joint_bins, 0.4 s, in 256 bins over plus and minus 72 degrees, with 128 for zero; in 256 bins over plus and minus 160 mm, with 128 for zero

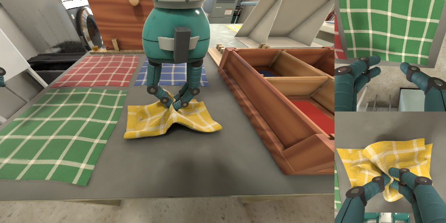R joints 103 36 -96 111 -93 68 1, 360 -12 57, 0 0 -100, 9 -100 0, 0, tips 0 -7 146, 12 5 147, -12 4 147. L joints 93 96 -96 128 -89 66 -128, 348 340 100, 0 0 -100, -100 -2 0, 34, tips 0 26 146, 12 -25 147, -12 -25 146. Torso joints 469. Base. Head 0 48. Camera 186 0 216, 67 0 -74, 0 -100 0

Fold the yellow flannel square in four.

129 128 129 128 129 129 128 0 128 128 128 128 128 128 128 128 128 128 128 128 128 128 128 128 70 128 128 128 128 128 128 128 128 128 128 128 128 128 128 128
